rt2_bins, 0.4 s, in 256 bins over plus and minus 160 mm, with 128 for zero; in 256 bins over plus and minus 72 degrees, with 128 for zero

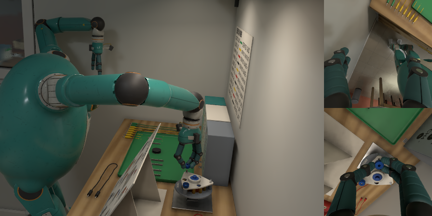R 448 -379 120, 0 0 -100, 98 22 0, 12, tips 0 -14 145, 12 14 146, -12 15 146. L 253 376 298, 0 0 -100, 0 -100 0, 126, tips 0 75 145, 12 -74 147, -12 -74 147. Base. Camera -51 -1385 691, 34 89 -31, 94 -34 7

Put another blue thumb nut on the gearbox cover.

0 129 129 122 127 127 133 255 128 128 128 128 128 128 128 128 128 128 128 128 128 128 128 0 128 128 128 128 128 128 128 128 128 128 128 128
